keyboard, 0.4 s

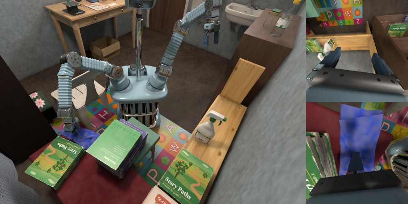R -467 992 588, 0 100 0, 16 0 99, 0. L 410 465 967, 21 94 -27, 79 0 61, 94. Camera 1476, 5 73 68, 100 -7 0

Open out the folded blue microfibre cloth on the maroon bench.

R> z30
